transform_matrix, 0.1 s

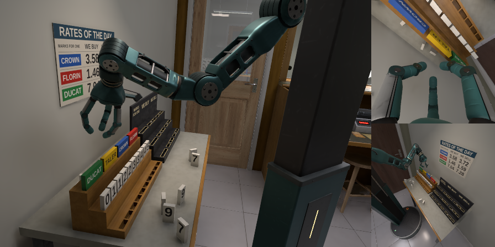R 236 514 246, 12 24 -96, -90 43 0, 33, tips 0 -25 152, 22 12 153, -22 12 152. Base. Camera -462 639 503, 81 -49 -31, -50 -87 7
matrix: -0.416 -0.902 0.118 0.236 -0.870 0.432 0.238 0.514 -0.265 -0.003 -0.964 0.246; gripper: 0.033; thumb: 0.000 -0.025 0.152; index: 0.022 0.012 0.153; middle: -0.022 0.012 0.152
base: 0.000 0.000 0.000

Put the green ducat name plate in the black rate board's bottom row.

matrix: -0.416 -0.902 0.118 0.236 -0.870 0.432 0.237 0.515 -0.265 -0.004 -0.964 0.245; gripper: 0.034; thumb: 0.000 -0.025 0.153; index: 0.022 0.013 0.153; middle: -0.022 0.013 0.152
base: 0.024 0.001 0.109
